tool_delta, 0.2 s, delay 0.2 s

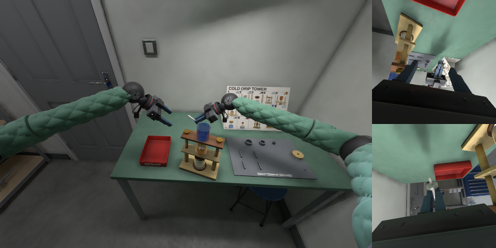R 61 506 641, -78 62 5, 1 10 -99, 7. L -83 432 568, 64 75 16, -8 -15 99, 77. Base. Camera 687, 0 64 77, 100 0 0

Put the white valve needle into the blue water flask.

R475504547498491492498 L501537522500500500492 B500500500
